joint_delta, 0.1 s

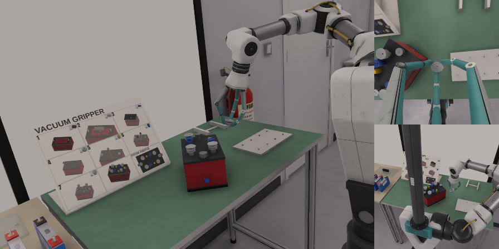R joints 123 38 -109 109 -83 72 14, 527 -62 145, 28 8 -96, -53 -81 -23, 23, tips 0 -17 199, 16 9 199, -15 9 199. Torso joints 305. Base. Camera -188 721 517, 74 -59 -33, -66 -74 -13

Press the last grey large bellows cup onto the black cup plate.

R479398524385589550407486t500510497i488494496m511492496 B500500500
